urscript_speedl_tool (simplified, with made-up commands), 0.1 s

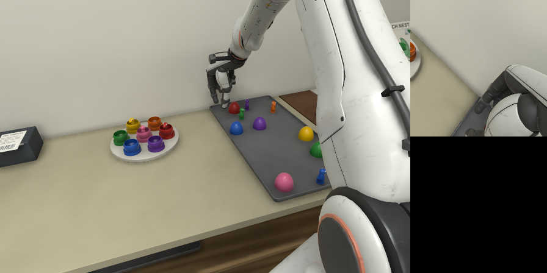R 29 432 894, -1 100 0, -48 0 88, 17, tips 21 40 177, 22 94 178, 9 62 105, -14 57 93, -31 56 84. Base. Camera 521, -3 55 84, 100 6 0

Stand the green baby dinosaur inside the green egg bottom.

speedl(in_tool([-0.203, -0.066, 0.006, 0.03, 0.02, 0.09]), a=5)
rq_move(223)
set_thumb([0.000, 0.000, 0.000])
set_index([0.000, 0.000, 0.000])
set_middle([0.000, 0.000, 0.000])
set_ring([0.000, 0.000, 0.000])
set_little([0.000, 0.000, 0.000])
set_base([0.000, 0.000, 0.00])
